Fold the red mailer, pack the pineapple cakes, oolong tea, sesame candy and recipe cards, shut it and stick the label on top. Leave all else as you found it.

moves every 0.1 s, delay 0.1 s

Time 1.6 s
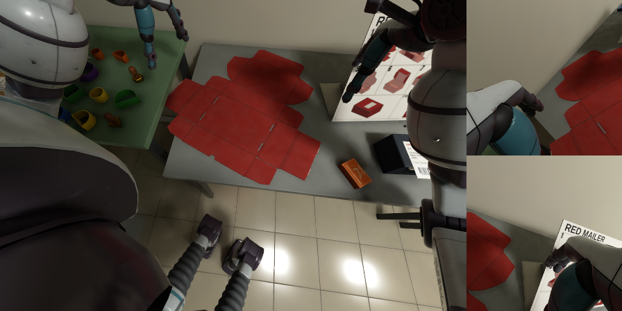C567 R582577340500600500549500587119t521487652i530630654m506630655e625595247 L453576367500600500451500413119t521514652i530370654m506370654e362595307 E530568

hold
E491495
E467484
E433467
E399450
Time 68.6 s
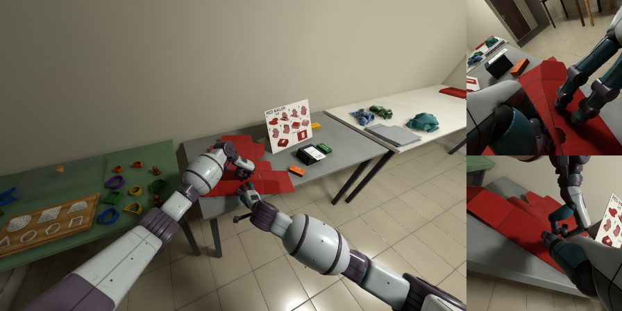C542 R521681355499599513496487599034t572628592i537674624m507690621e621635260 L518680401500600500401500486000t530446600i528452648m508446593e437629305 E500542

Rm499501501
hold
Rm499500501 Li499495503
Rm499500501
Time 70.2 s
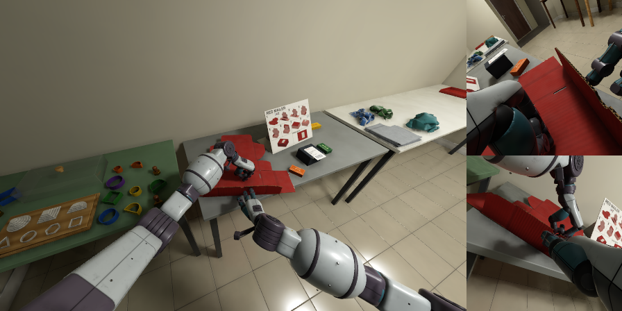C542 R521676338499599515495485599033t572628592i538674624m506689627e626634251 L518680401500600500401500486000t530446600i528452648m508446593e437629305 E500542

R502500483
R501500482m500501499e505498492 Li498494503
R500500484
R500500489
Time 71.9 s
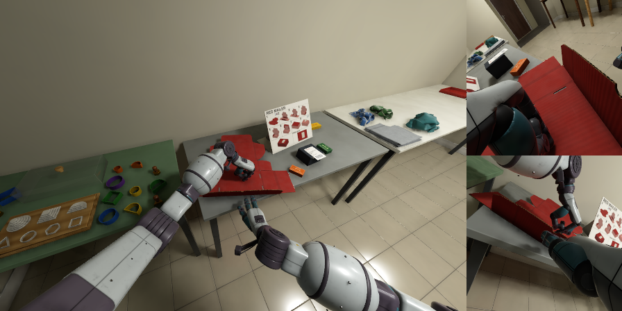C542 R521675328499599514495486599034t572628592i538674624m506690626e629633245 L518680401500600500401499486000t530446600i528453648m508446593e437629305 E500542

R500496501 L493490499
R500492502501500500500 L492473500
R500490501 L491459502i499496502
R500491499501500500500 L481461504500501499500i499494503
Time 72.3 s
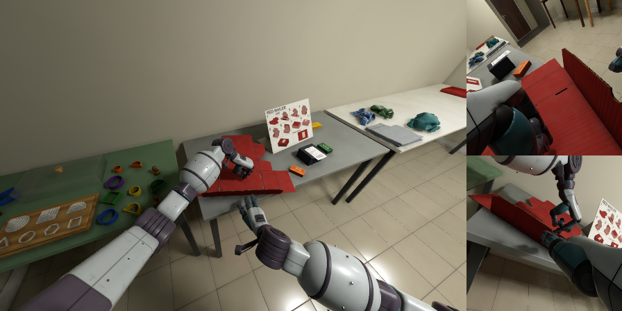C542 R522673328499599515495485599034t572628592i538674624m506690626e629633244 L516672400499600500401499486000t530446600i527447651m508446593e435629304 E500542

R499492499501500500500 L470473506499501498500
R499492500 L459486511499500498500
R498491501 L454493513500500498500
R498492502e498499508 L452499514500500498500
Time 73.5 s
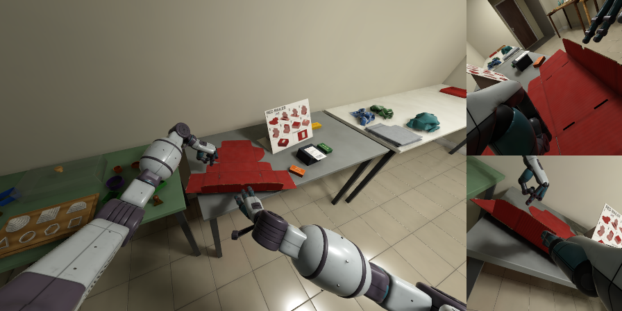C542 R518664334499599510492490599034t572628592i538674624m506690626e625633254 L465662415509600501401509488000t530446600i526440654m508446593e412619307 E500542

R496498509497498500500 L453503514500500498500
R496497510497499500500 L453502514500500498500
R496496509497499500500 L452502513500500498500
R495496509497498500500 L452502513501500498500
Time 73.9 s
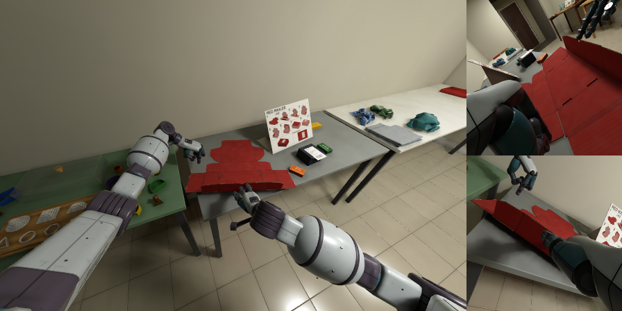C542 R516662338499600506490494599034t572628592i538674624m506690626e622633260 L443662422514599501402514488000t530446600i526440654m508446593e407610313 E500542

R496497509497498500500e496496513 L453504512501500498500
R496497509497499500500 L455504512
R496496509497499500500 L457502513500500499500
R496498506 L466502510
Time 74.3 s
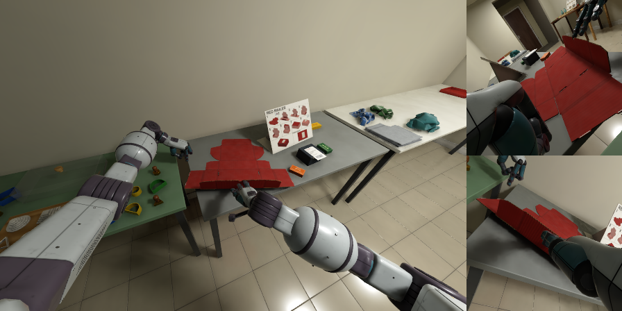C542 R514661342500600501488499599034t572628592i538674624m506690626e620632266 L424664427517599502402517489000t530446600i526440654m508446593e407596321 E500542

R498499505499499500500 L478501508500500500500
R499500502499499500500 L488500503e517455524
hold
R500500500 L499500500
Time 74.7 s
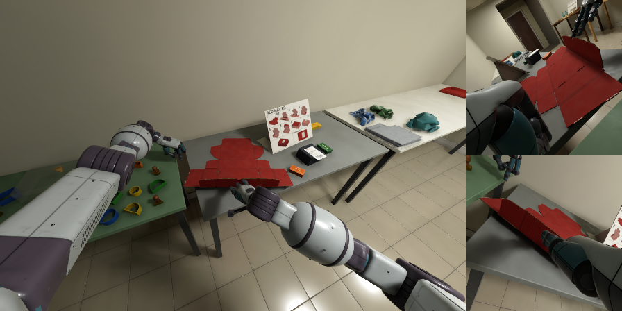C542 R514660343500600500487500599034t572628592i538674624m506689626e619632267 L418664429518598502402519489000t530446600i526440654m508446593e411582329 E500542

hold
hold
hold
L500501500500501500500
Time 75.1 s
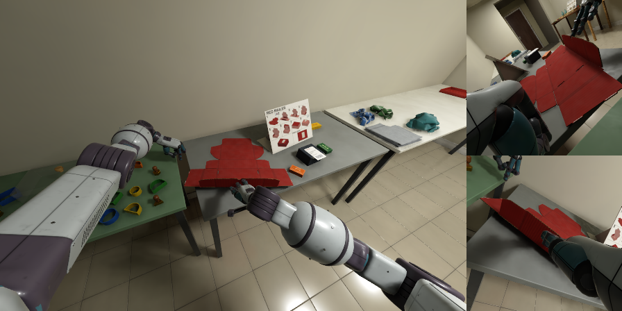C542 R514661343500600500487500599034t572628592i538674624m506690626e619632267 L417664429517598502402517489000t530446600i526440654m508446593e412580330 E500542

R501500499 Le501498502
L500501500500500500500
R500498500 Le501496500
hold
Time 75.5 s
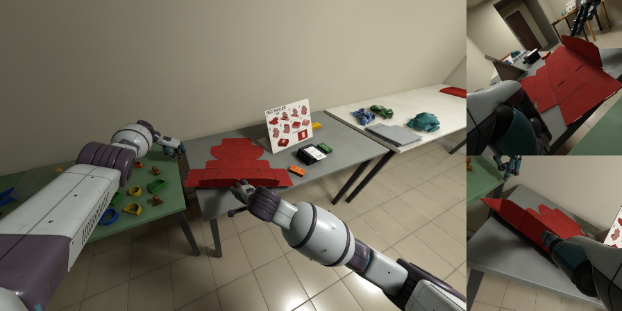C542 R514660343500600500487500599034t572628592i538674624m506690626e619632267 L417664429518598502402518489000t530446600i526440654m508446593e412579330 E500542

L500501499
Li499500500
Lt504495502i498485504m500500506
Lt521478509i498445503m499490534
Lt535460508i504408486m497440561
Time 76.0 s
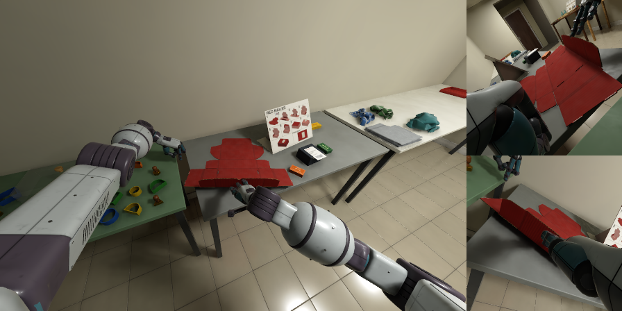C542 R514660343500600500487500599034t572628592i538674624m506690626e619632267 L417664429517598502402517489000t532443601i525432656m508446597e412579330 E500542

Lt538448499i510402465m498385540
Lt525448484i513431461m499383502
Lt509462479i510469473m501426476
Lt498480485i505492491
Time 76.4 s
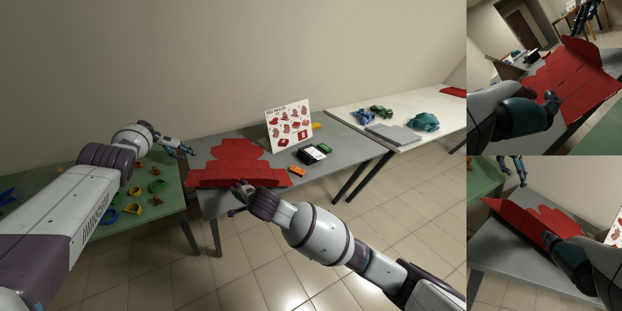C542 R514660343500600500487500599034t572628592i538674624m506690626e619632267 L417664429517598502402517489035t576392606i533332630m505343650e412579330 E500542

Lt495492492i502498497m500490491
Lt497498500m500493493
Lt498500502m500494494
Lt499501502 B502500500
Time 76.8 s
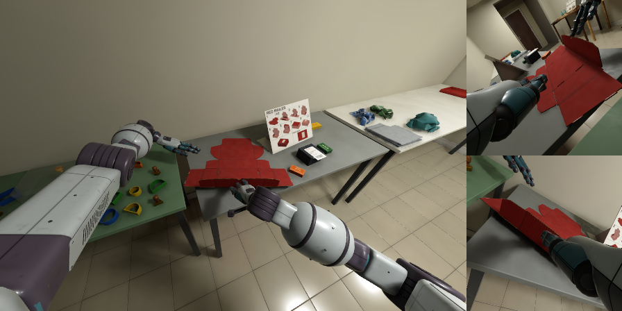C542 R514660343500600500487500599034t572628592i538674624m506690626e619632267 L417664429517598502402517489033t573371590i538323620m506314629e412579330 E500542

B504500500
B506500500
B507500500
B509500500
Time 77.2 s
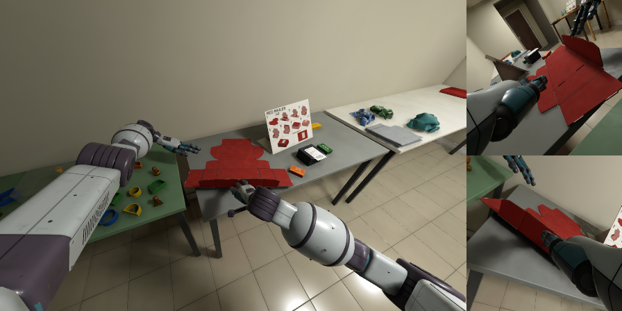C542 R514660343500600500487500599034t572628592i538674624m506689626e619632268 L417664429517598502402517489036t572372592i538322619m506311626e412580331 E500542

B510500500
B510500500
B510500500
B510500500
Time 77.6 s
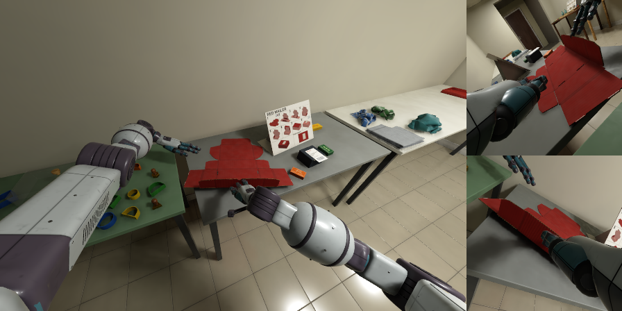C542 R514660343500600500487500599034t572628592i538674624m506689626e619632267 L417664429517598502402517489036t572372592i538322619m506311626e412579330 E500542

B511500500
Rm500500499 B510500500
B510500500
B509500500
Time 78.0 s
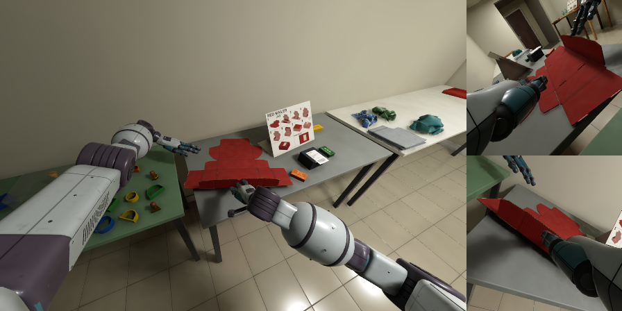C542 R514660343500600500487500599033t572628592i538674624m506689626e619632267 L417664429517598502402517489036t572372592i538322619m506311626e412579330 E500542

Rm500500501 B508500500
Rm500501500 B506500500
Rm500500501 B504500500
Rm500500499
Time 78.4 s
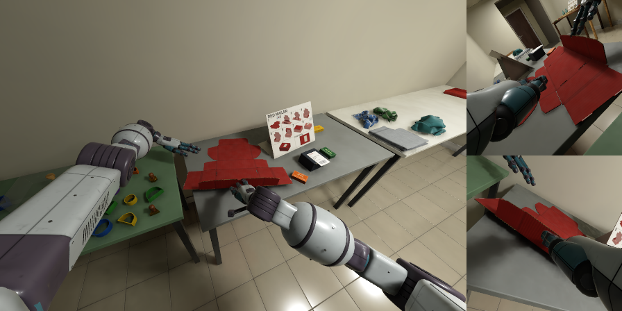C542 R514660343500600500487500599034t572628592i538674624m506690626e619632267 L417664429517598502402517489036t572372592i538322619m506311626e412579330 E500542

Rm500501499 B501500500
Rm500501499
B503500500
Rm500499500 B504500500
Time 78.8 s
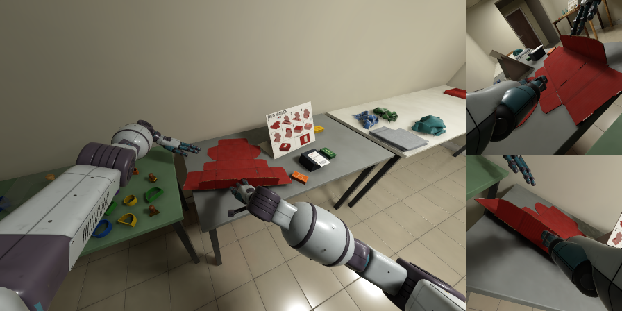C542 R514660343500600500487500599034t572628592i538674624m506690625e619632267 L417664429517598502402517489036t572372592i538322619m506311626e412580330 E500542

Rm500501499 B506500500
Rm500500499 B507500499
B509500499
Rm500500499 B510500500
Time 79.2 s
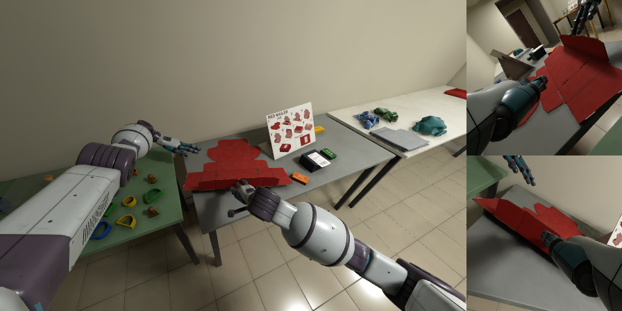C542 R514660343500600500487500599034t572628592i538674624m506690625e619632267 L417664429517598502402517489036t572372592i538322619m506311626e412580330 E500542

Rm500501500 B510500501
Rm500499501 B510500500
Rm500499501 B511500500
Rm500501498 B511500500
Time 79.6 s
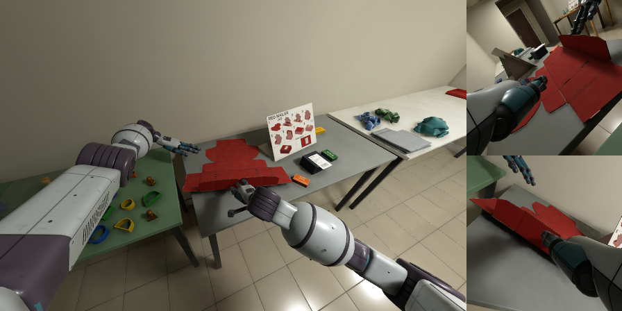C542 R514660343500600500487500599033t572628592i538674624m506689627e619632268 L417664429517598502402517489036t572372592i538322619m506311626e412580331 E500542

Rm500501498 B511500500
Rm500501499 B510500499
Rm500500501 B509500500
Rm500499502 B508500500
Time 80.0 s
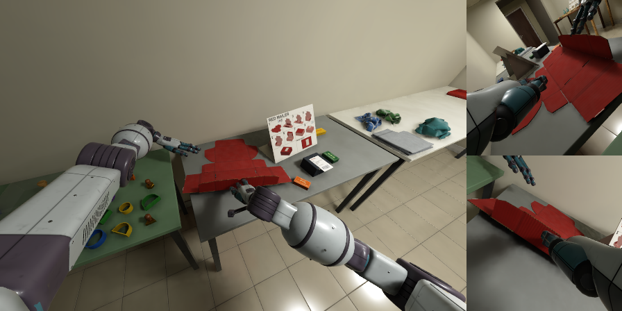C542 R514660343500600500487500599034t572628592i538674624m506689625e619632267 L417664429517598502402517489036t572372592i538322619m506311626e412579330 E500542

Rm500500501 B506500500
Rm500500499 B505500500
Rm500501498
Rm500502497 B502500500
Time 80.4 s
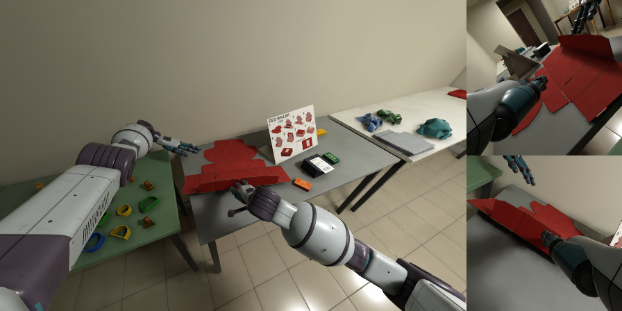C542 R514660343500600500487500599033t572628592i538674624m506689627e619632267 L417664429517598502402517489036t572372592i538322619m506311626e412579330 E500542

Rm500502497
Rm500501498
Rm500500499 B501500500
Rm500500499
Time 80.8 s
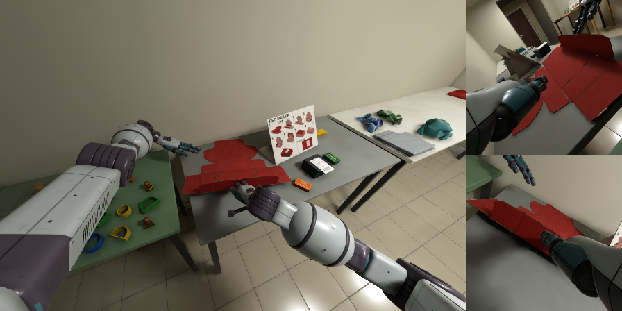C542 R514660343500600500487500599032t572628592i538674624m506686631e619632267 L417664429517598502402517489036t572372592i538322619m506311626e412580330 E500542

Rm500500499
Rm500506493
Rm500507492
hold
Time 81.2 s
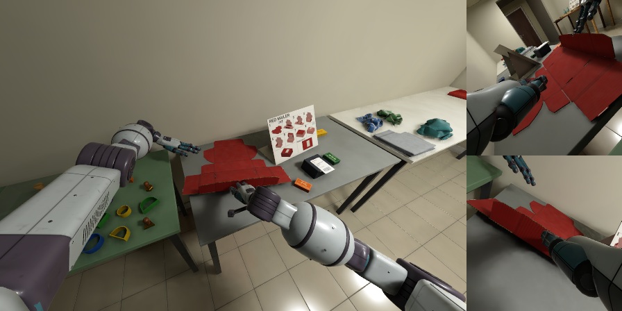C542 R514660343500600500487500599030t572628592i538674624m506683634e619632267 L417664429517598502402517489036t572372592i538322619m506311626e412580330 E500542

Rm500504494
hold
Rm500501498
Rm500500499
Rm500500499
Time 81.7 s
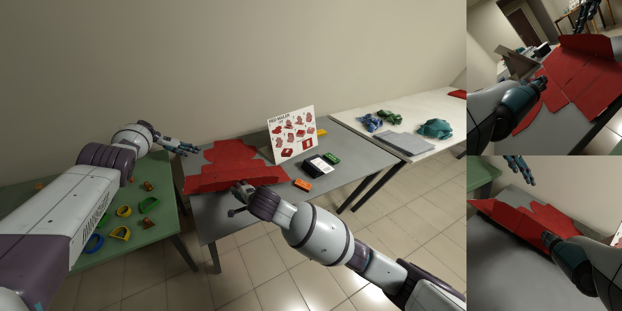C542 R514660343500600500487500599032t572628592i538674624m506686631e619632267 L417664429517598502402517489036t572372592i538322619m506311626e412580330 E500542

Rm500505493
R500499500 Le498506497
R500493502 L500502500500498500500e488530485
R500486504 L500504497500495500500
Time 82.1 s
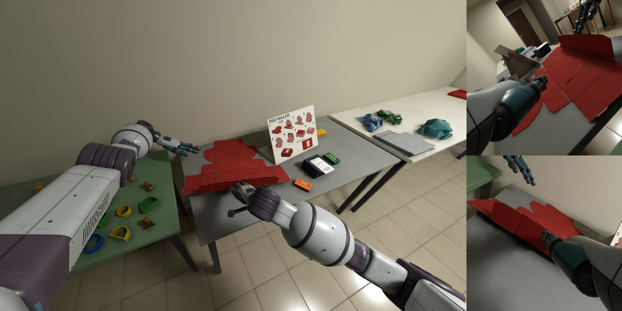C542 R514660343500600500487500599031t572628592i538674624m506685632e619632268 L417664429517598502402517489036t572372592i538322619m506311626e410584328 E500542

R500478507m500505493 L501506493500493500500
R500474511501500500500m500505493 L502503492501491499500
R501476518502500500500m500505493 L502503492501491499500
R503483523503499500500m500500499 L502505492500491499500
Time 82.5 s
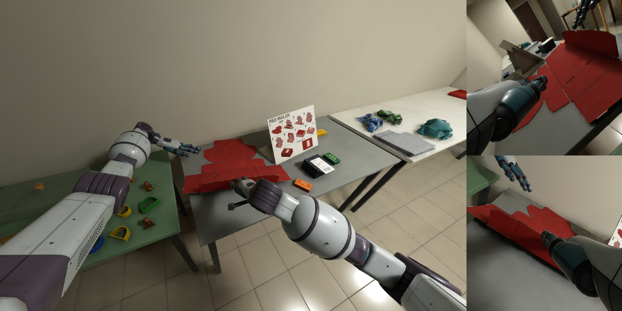C542 R514652346499600501487499599032t572628592i538674624m506686630e619630271 L418665427516599503403517480036t572372592i538322619m506310626e404600318 E500542

R504487526503499500500 L502505493500490499500
R506489527503499501500e503490511 L502505492500490500500
R506490528504500501500m500506493 L502505492501491500500
R507489529505500501500 L502504493501491499500
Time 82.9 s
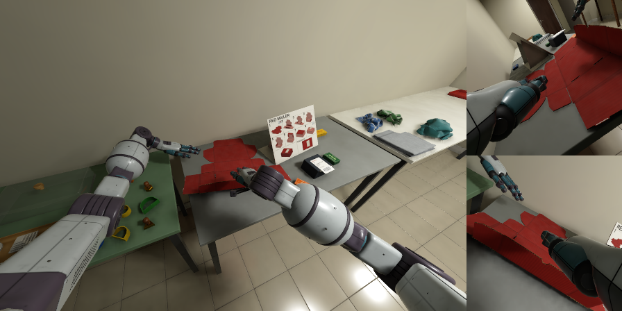C542 R515646356499600504485496599030t572628592i538674624m506683634e618628276 L419667424516599505407517467036t572372592i538322619m506310626e399611307 E500542

R506489527504499501500 L502505492501491499500
R506489526504499500500m500504495 L502505493500491499500
R505491521503500500500m500500499 L502503494500493500500
R504495514502500500500 L501503496500495500500
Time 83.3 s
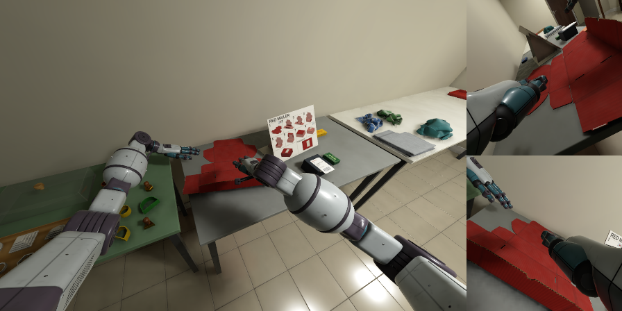C542 R518641368498600510485490598032t572628592i538674624m506687630e619625280 L419669421516598508412517455036t572372592i538322619m506310626e397619299 E500542

R502497507m500500499
Rm500506493
hold
hold
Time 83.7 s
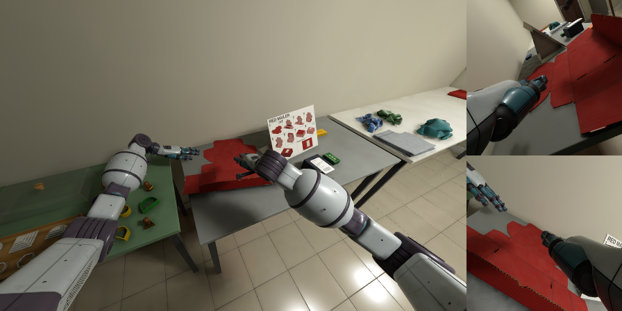C542 R519640371498599511485489598031t572628592i538674624m506685632e618624282 L420669420515598508414517451036t572372592i538322619m506310626e396622296 E500542

hold
Rm500504495
Rt505497502i499501499
Rt524475516i497490510m500496504
Rt525439538i495477519m500478517
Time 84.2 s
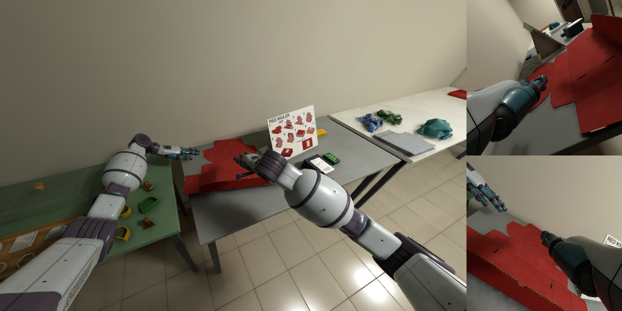C542 R519640371498599511485488598035t575626593i537673625m506689628e618624282 L420669420515598508414517452036t572372592i538322619m506310626e396622296 E500542

Rt497406555i494464525m500453525
R500500501t443390548i496473517m500451519
Rt427413525i497482510
Rt449451505i499488505m499486502
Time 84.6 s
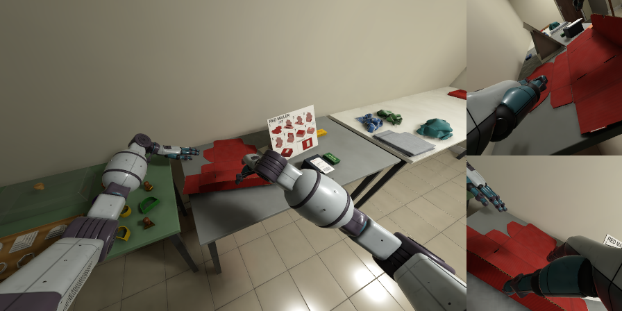C542 R519640372498599511484488598098t563520654i531639650m506639654e618624282 L420669420515598508414517452036t572372592i538322619m506310626e396622296 E500542

R500500500t475479496m499495500
Rt490492498
Rm500499500
Rt497502500
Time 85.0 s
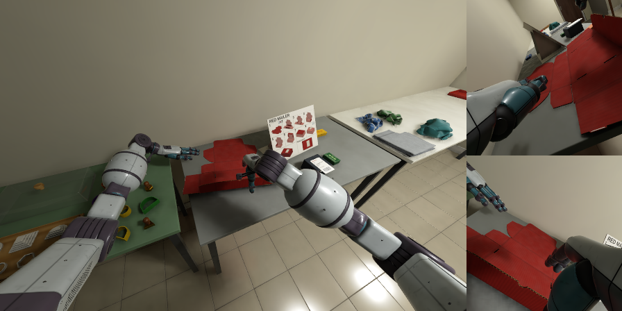C542 R519640372498599512485488598119t523487652i530630654m505630654e618624282 L420669420515598508414517452036t572372592i538322619m506310626e396622296 E500542

R500502501t499508501i500497501m500496500
R500504502t500511501i500493501m500492500
R500507504t500512501i500490501m500490500
R500510506t500511500i500490500m500489500e501500499
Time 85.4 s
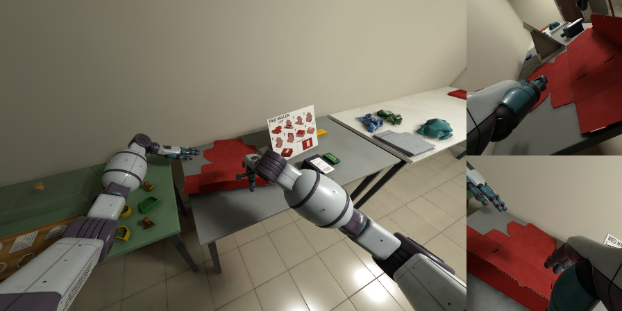C542 R519641372498599511485488598108t522496653i530624655m506625655e618624281 L420669420515598508414517452036t572372592i538322619m506310626e396622296 E500542

R500512507t500511500i500491500m500489500
R500512508t500511500i500490500m500489500
R500513507t500511500i500489500m500489500
R500513506t500511500i500490500m500489500
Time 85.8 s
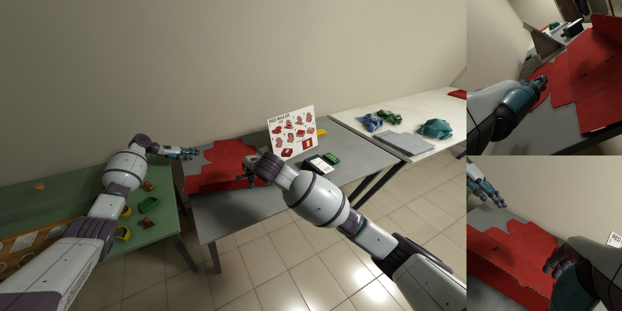C542 R519646375498599511485489598081t522509653i530611655m506611655e618624281 L420669420515598508414517452036t572372592i538322619m506310626e396622296 E500542

R500512505t500509500i500490500m500489500
R500513504t500502500i500490500m500495500
R500514503t500501500i500496500m500495500
R500514502t500497500m500499500
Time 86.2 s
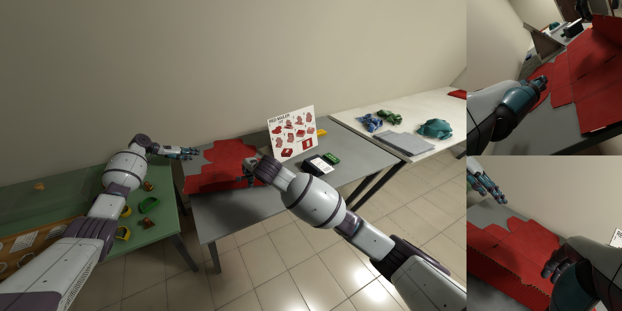C542 R519651377498599511485489598061t522518653i530598655m506600655e617626281 L420669420515598508414517452036t572372592i538322619m506310626e396622296 E500542

R500514502t500506499i500496499m500497499
R500513503t499500500i500498500m500498500
R500514503t500502500i500498500m500499500
R501514503t500508500i500494500m500496500e501502497
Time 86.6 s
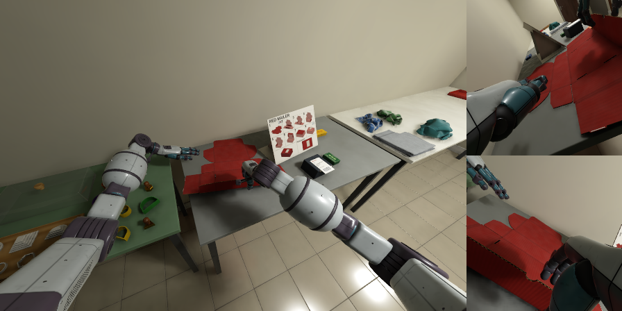C542 R519657378498599511485489598057t521520653i530596655m506597654e616628279 L420669420515598508414517452036t572372592i538322619m506310626e396622296 E500542

R500513502t500501500i500500499m500499500
R500508502i500501500
R499505500
R500502500
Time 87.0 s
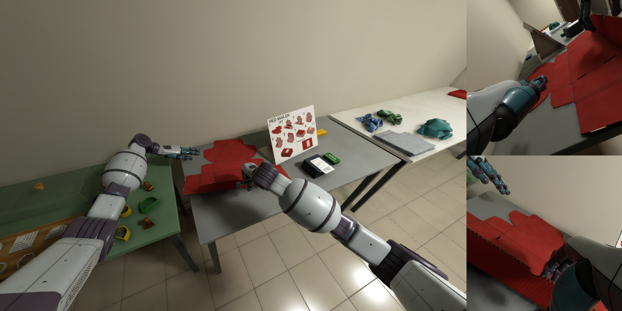C542 R519661379498599511485488598054t521521653i530595654m506596654e616628278 L420669420515598508414517452036t572372592i538322619m506310626e396622296 E500542

hold
Rt500499500
Rt500501500i500499500
Rt500504500i500496500m500496500
Rt500505500i500495500m500495500
Ri500495500
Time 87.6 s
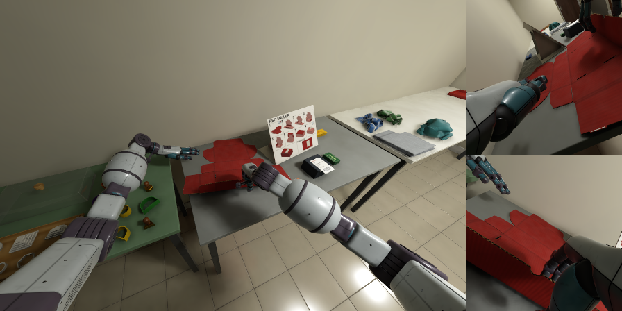C542 R519661379498599511485488598053t521521653i530595655m506595654e616628278 L420669420515598508414517452036t572372592i538322619m506310626e396622296 E500542

Rt500504500i500495500m500495500
Rt500504500i500495500m500495500
Ri500495500m500495500
Rt500504500i500495500m500495500
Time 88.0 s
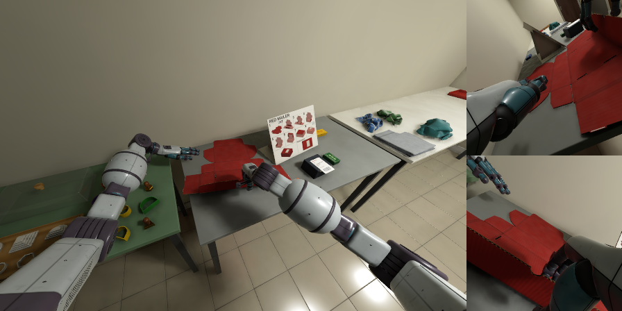C542 R519661379498599511485488598040t521527653i530587655m506588654e616628278 L420669420515598508414517452036t572372592i538322619m506310626e396622296 E500542

Rt500504500i500495500m500495500
Rt500504500i500495500m500495500
Rt500504500i500494500m500495500
Rt500504500i500494500m500495500
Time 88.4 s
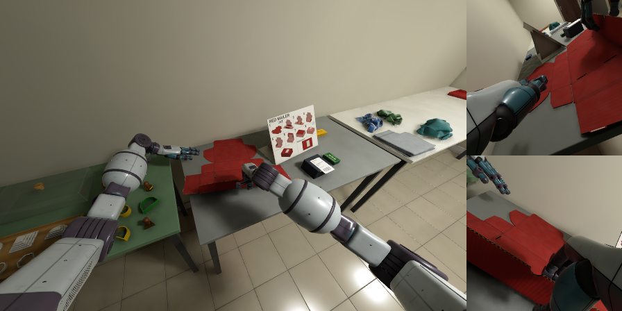C542 R519661379498599511485488598031t522531653i530582655m506583654e616628278 L420669420515598508414517452036t572372592i538322619m506310626e396622296 E500542

Rt500505500i500494500m500495500
Rt500505500i500494500m500495500
Rt500505500i500494500m500495500
Rt500505500i500494500m500495500
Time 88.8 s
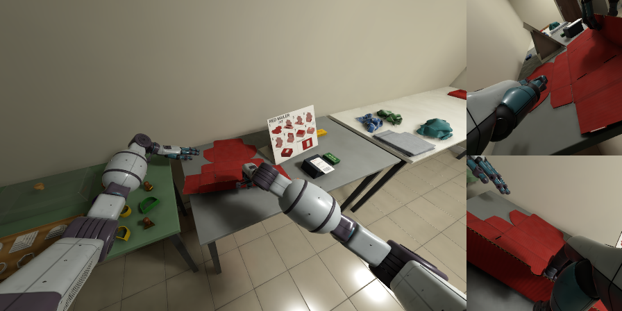C542 R519661379498599511485488598019t522536653i530575655m506576654e616628278 L420669420515598508414517452036t572372592i538322619m506310626e396622296 E500542

Rt500505500i500494500m500495500
Rt499505500i500493500m500495500
Rt499505500m500495500
Rt500505500i500496499m500495500
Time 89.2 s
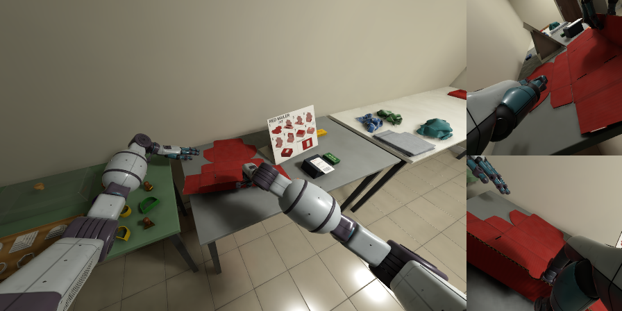C542 R519661379498599511485488598007t522542653i530568655m506570655e616628278 L420669420515598508414517452036t572372592i538322619m506310626e396622296 E500542

Rt500505500m500496500
Rt500504498i500495498m500500499
Rt501510496i500490497m500498498
Rt502516494i499486495m500496497
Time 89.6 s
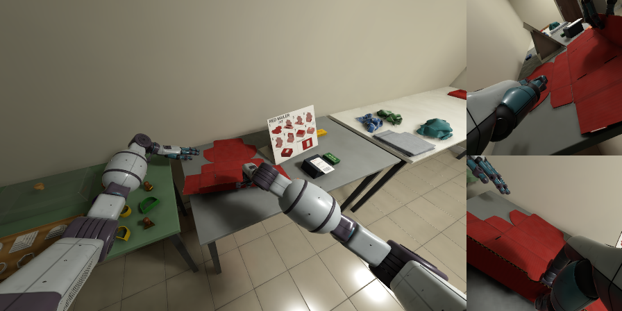C542 R519661379498599512485488598000t521545653i530565655m506567654e616628278 L420669420515598508414517452036t572372592i538322619m506310626e396622296 E500542

Rt502517494
Ri499487495
Rt502517494
R500500498
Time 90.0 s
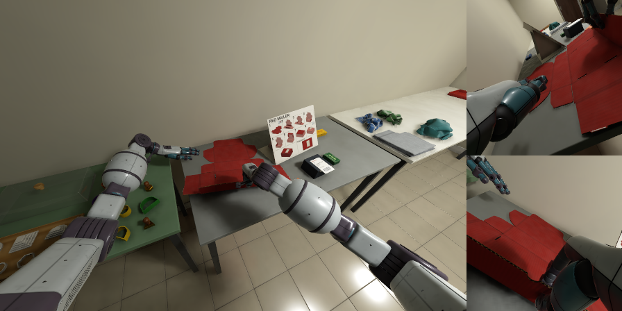C542 R519661379498599512485488598000t521546653i530564655m506565653e616629278 L420669420515598508414517452036t572372592i538322619m506310626e396622296 E500542

R499500494500501500500
R499500490
R499500486500501500500
R499500484500502500500
